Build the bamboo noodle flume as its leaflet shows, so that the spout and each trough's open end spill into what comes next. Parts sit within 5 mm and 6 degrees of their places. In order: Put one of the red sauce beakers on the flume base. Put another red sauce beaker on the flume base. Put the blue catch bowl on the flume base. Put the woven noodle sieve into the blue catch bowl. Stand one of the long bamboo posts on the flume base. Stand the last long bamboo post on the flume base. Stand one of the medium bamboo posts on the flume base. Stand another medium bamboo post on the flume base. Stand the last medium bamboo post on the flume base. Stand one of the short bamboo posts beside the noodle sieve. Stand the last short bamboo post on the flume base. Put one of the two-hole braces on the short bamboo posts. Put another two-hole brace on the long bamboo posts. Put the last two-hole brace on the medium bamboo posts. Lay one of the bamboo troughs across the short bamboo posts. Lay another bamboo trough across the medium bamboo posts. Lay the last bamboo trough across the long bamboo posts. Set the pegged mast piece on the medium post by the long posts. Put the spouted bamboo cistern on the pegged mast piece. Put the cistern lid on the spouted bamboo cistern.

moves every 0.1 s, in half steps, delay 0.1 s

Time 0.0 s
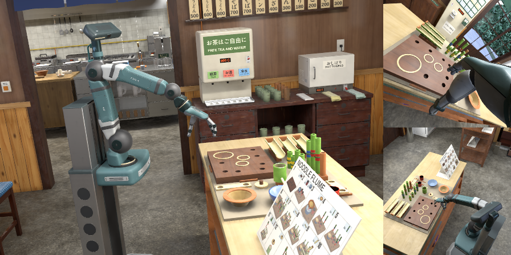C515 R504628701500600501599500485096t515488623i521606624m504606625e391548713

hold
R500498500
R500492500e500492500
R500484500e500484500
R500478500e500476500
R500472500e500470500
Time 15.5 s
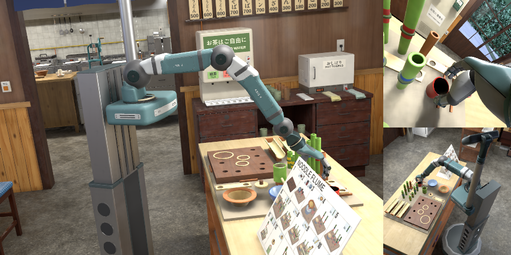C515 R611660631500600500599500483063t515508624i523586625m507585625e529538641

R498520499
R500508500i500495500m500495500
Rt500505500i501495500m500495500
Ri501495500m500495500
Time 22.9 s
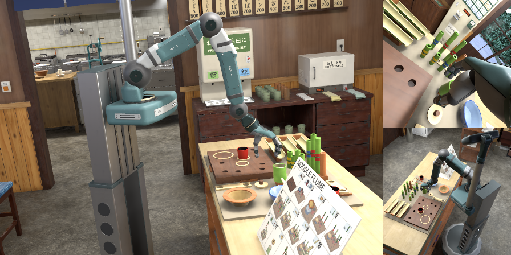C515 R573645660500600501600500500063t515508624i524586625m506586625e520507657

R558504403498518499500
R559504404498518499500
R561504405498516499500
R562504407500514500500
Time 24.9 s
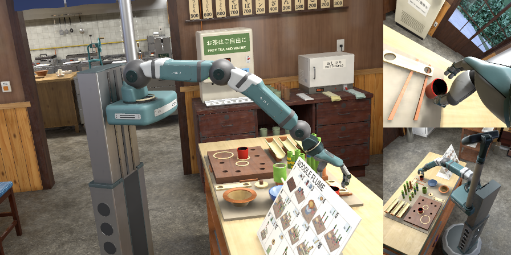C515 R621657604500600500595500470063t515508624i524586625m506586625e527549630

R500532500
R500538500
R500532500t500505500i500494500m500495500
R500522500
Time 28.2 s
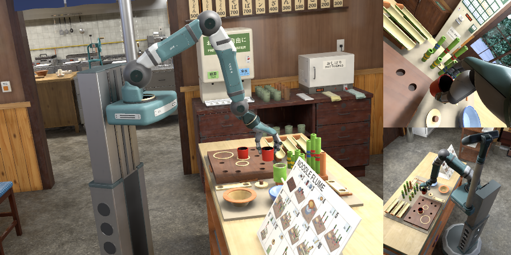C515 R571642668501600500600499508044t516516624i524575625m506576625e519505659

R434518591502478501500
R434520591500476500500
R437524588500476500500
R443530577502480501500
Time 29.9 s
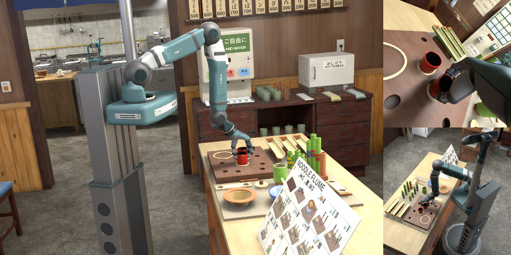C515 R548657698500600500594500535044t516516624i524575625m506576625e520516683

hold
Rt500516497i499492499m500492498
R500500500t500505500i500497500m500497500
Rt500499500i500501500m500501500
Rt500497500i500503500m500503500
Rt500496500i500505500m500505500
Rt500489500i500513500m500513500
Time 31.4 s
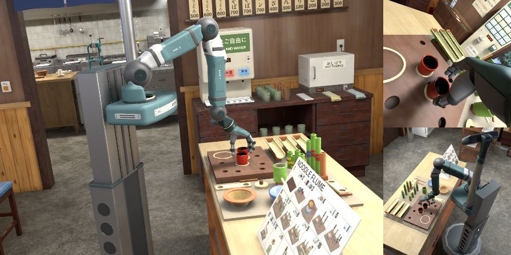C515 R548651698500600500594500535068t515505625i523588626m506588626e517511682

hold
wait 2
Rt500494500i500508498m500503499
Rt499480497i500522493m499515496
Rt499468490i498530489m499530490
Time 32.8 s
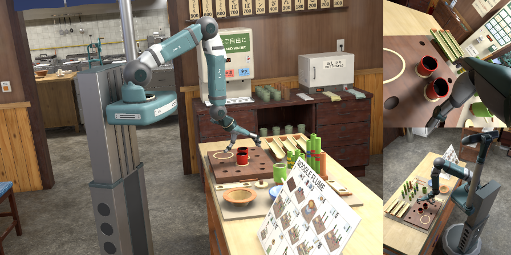C515 R549651698500600500594500535096t515463607i521630607m504631608e517510682

R507498475500506500500
R507498475500506500500t500501501i500499501m500499501
R507496475500508500500t500501500
R508496473500508500500
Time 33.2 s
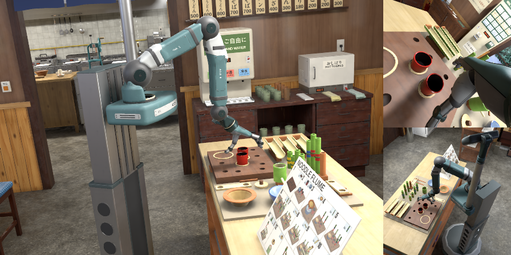C515 R550650693500600500595500530096t515464607i521630607m504630608e518510679

R508498473500506500500
R509498472500506500500
R512496461500510500500t500503502i500498501m500499500
R516496447500514500500t500503504i500495504m500495504
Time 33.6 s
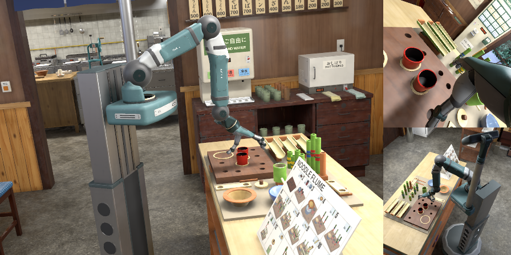C515 R553650686500600500597500523096t515465607i521629608m504630609e519509673

R523494424500520500500t500504504
R530494407500524500500t500507506i500496503m500496504
R531494398500524500500t500503503i500496504m500496504
R533494396498524499500t500502502i500496503m500496504
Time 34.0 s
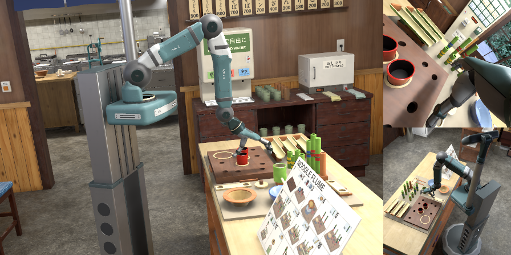C515 R558649671500600501600500509096t515470612i521624612m504625613e521508665

R531494398500524500500t500501501i500496503m500495504
R530496397500524500500t500502501i500496503
R531498395498522499500t500503501i500498502
R531502395498522499500t500503501
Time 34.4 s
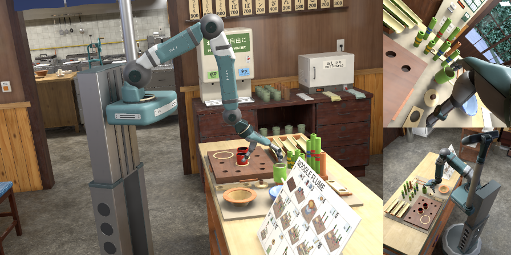C515 R565648649500600501600500491096t516473614i521619616m504620617e521508651

R530504397500522500500t500501501i500498501m500498501
R530506397499520502500t500505502i500495502m500497501
R529512398497518500500t500500501i501500500m499500500
R529520401498518499500i500502499m500501499
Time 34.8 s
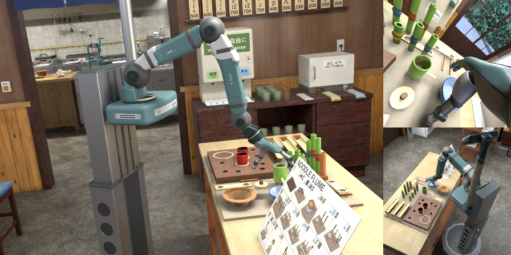C515 R572649628499600500597501476096t516476616i521616617m504617618e520511638

R527530410498516499500i500503499
R521536425500512500500m500501500
R511532453498508499500
R504524478
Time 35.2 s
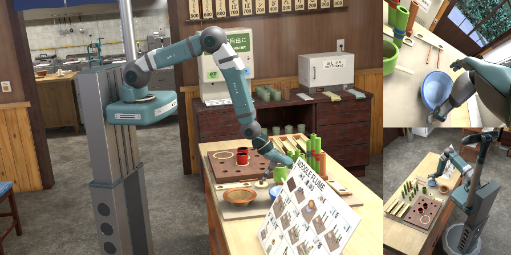C515 R578656611499600500594501465096t516475616i521619616m504619617e521519628

R500516490
R499512494
R500506497500500500500
hold
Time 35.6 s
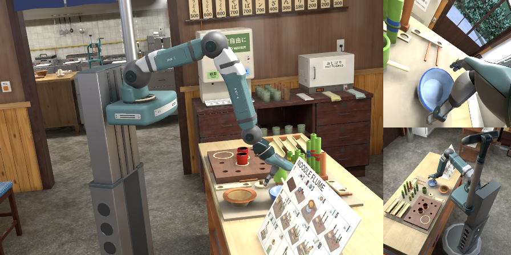C515 R578659609500600500594500465096t516475616i521619616m504619618e522523626

hold
R500512500
R500526500
R500530500
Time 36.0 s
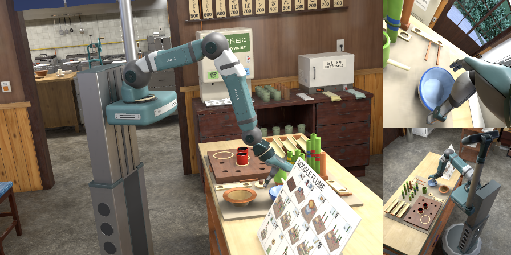C515 R578661609500600500594500465096t516475616i521619616m504619618e522524626

R499526502t500502501i500494504m500494503
R499516502t500506503
R500506500i500493504m500495503
R500502500i500493504m500496503
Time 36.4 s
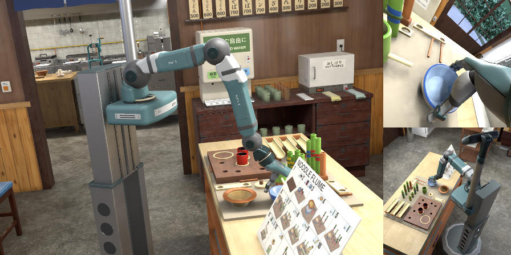C515 R578665609500600500594500465096t516478618i521614620m504614620e523529625

Ri500498501m500496503
Rt500496498i500499500m500496503
Rm500495503
Rm500495502
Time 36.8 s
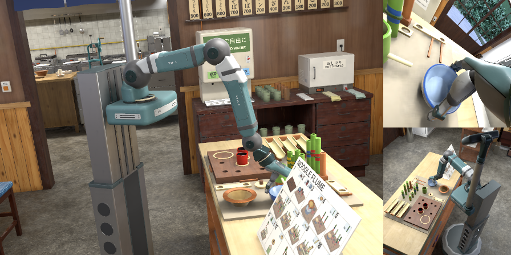C515 R578666609500600500594500465096t515479618i521613620m504610624e523529625

Rt500503501i500496502m500498500
Rt500511504i500491503m500496500
Rt500518506i500487504m500494500
R500498500t500517505i500487504m500493501
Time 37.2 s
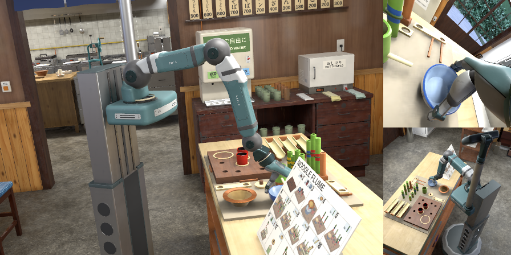C515 R578666609500600500594500465096t515480619i521610621m504608624e523530625

R499482502t500517504i500487504m500492501
R495462506
R481450521500498500500i499485505m500491502
R465448539500496500500t498513503i499484505m500490502
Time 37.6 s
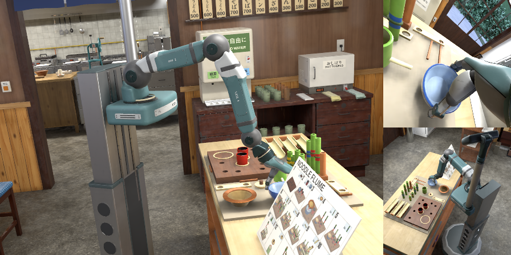C515 R576659611500600500594500465096t516484620i521612621m504609624e522523627

R449458556500492500500
R438470570500490500500
R435480581500486500500
R436484585502484501500
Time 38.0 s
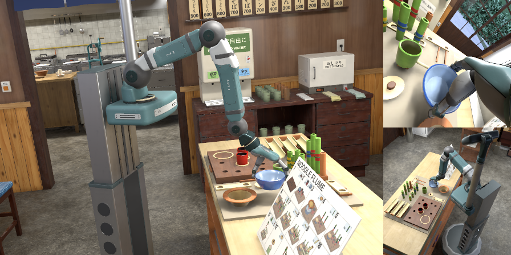C515 R565652623501600500596499471096t516483620i521612621m504609624e520514631

R441486589502482501500
R448486593502480501500
R451486596502478501500
R453486600502476501500
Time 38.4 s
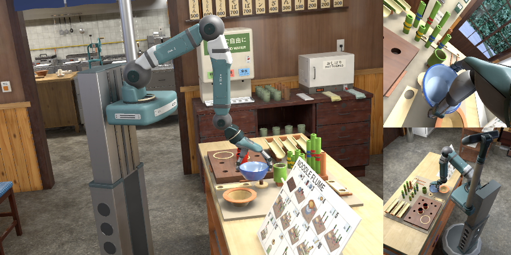C515 R552649642500600499599500485096t516483620i521612621m504609624e520509641

R456486602502474501500
R460486603502472501500
R460486603500472500500t498513502i500483505m501490501
R462486605502470501500
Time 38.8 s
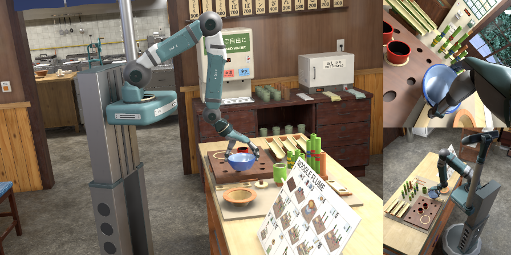C515 R543646663500600499600500505096t516483620i521612621m504609624e520506656

R463484606502468501500
R465484607502468501500
R468484609502468501500t497511502i499484505m500489502
R471484609503468500500
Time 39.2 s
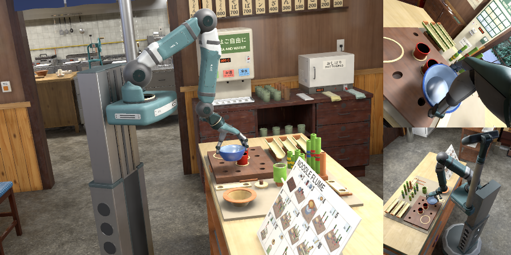C515 R535643684500600499596500528096t516484620i522612621m505609624e516503672

R475486610501468498500i499482505
R480486611502470501500
R486486613502472501500
R491490612500472500500
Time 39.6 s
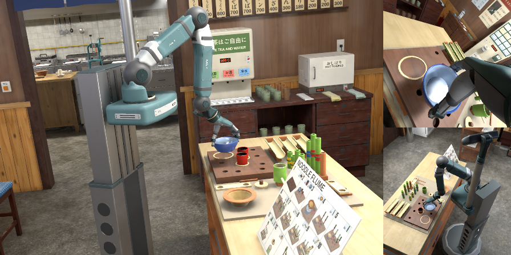C515 R530640707500600500587500549096t515483620i522611621m504609625e508500688

R496506603500476500500
R497524592502482501500
R497546569503488500500t499511502i499483505
R497558546501492498500
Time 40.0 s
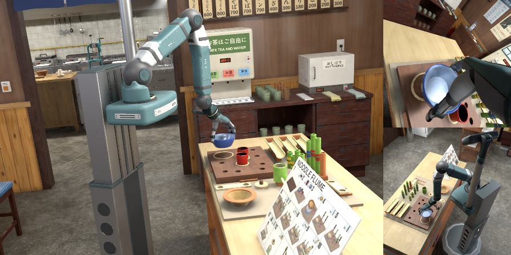C515 R529643727500600500578501563096t515483620i522611621m504609625e502501699

R499550524
R500534510500498500500
R498520503
R497512500
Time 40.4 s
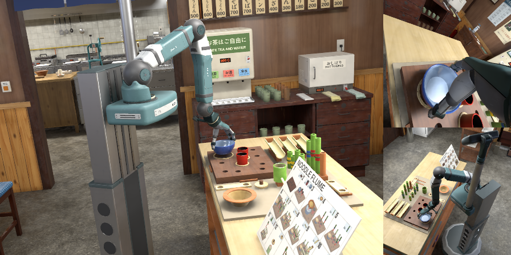C515 R529653731500600499576501565096t515483620i522611621m504609625e504512705

R500506500
hold
R500498500
Rt499510502i499482505m500489501
hold
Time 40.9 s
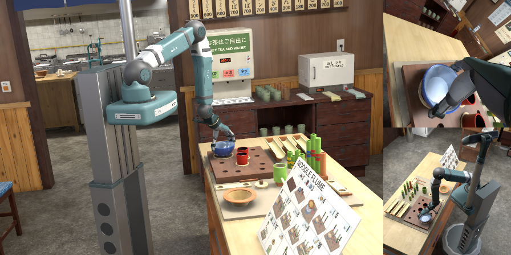C515 R529654731500600500576500565096t515483620i522611621m504609625e505514706

hold
R500500500502502501500
R500502500503506502500
R501504498503506502500
R501508498503506502500
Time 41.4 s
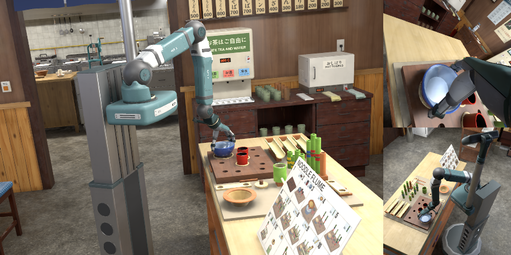C515 R528655731499600501577500564096t516483620i521611621m504608625e505514706

R500512500
R500514500
hold
hold
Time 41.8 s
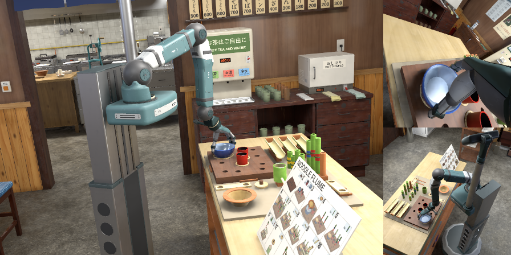C515 R529657731498600502579500562096t516483620i521611621m504608625e506517707

hold
R498500499t499508501i499486504m500492501
Rt500502501i500496502m500497501
R500498500t500499499i500501499m500501499
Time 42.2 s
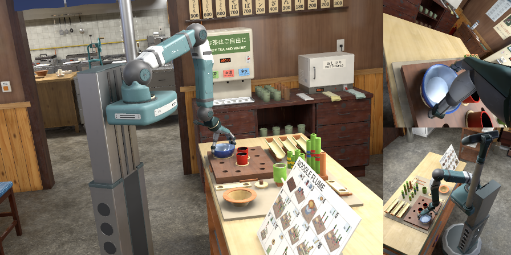C515 R529658731498600502579500562096t516483620i521611621m504608625e506517707

Rt500497498i500503498m500503498
Rt500496497i500505496m500505496
Rt500488492i500513490m500514490
Rt500488493i500510493m500511492
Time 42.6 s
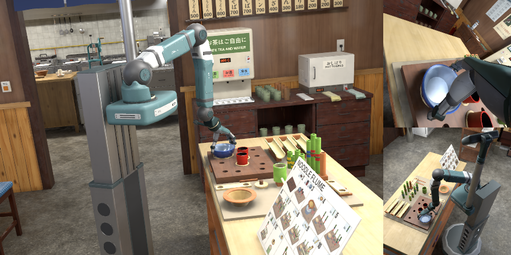C515 R529658731498600502579500562096t516479618i521614619m504611623e506517707

R498494499t498494496m500510493
R498476499t499498498
R501462493500502500500t499500500
R500460477500504500500
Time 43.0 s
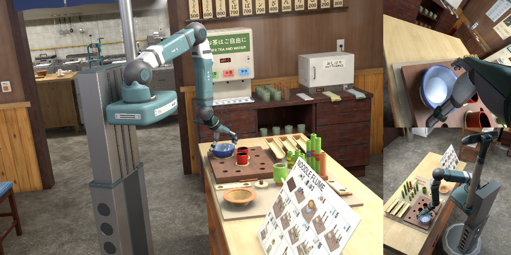C515 R529655731498600502579500562096t515469612i521624612m504624614e505515706

R502466456500510500500t500499499i500501499m500501499
R505474425501516498500
R507484404501520498500t500496496i500504497m500504497
R507492394498524499500i500503497
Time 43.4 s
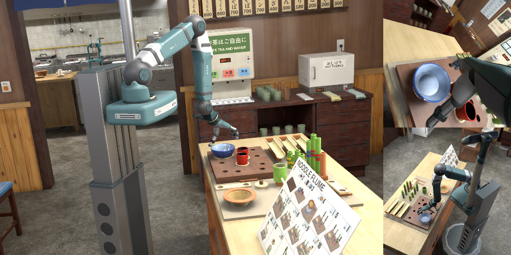C515 R529648722499600503583500556096t515468611i521625612m504625613e506507700

R506498388498526499500t500496496i500504496m500504496
R506500388498528499500m500503497
R506504388498530499500
R507506387498530499500
